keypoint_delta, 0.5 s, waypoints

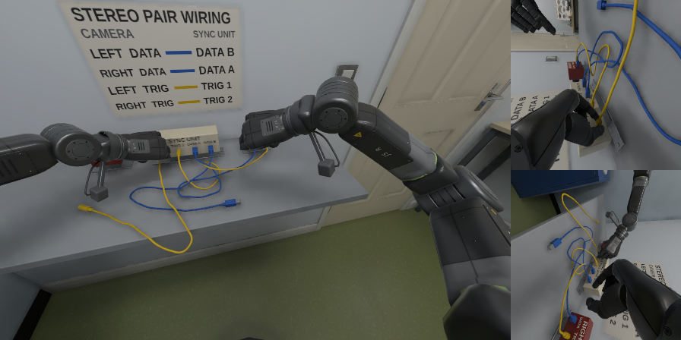R 3 264 400, -17 71 68, -97 0 -25, 10, tips 15 29 124, 15 65 125, 6 44 74, -10 40 66, -22 39 60. L -280 344 455, -19 67 72, -97 0 -25, 0, tips 15 -35 124, 16 -55 125, 6 -44 65, -10 -42 57, -21 -40 52. Base. Camera 397, 2 65 76, 100 -2 0

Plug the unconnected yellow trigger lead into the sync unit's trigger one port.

R500500500495501499504501501t500500500i500500500m500500500r500500500l500500500 L496500512500499501500499501t504467484i507532481m500499498r499498498l500499499 B500500500
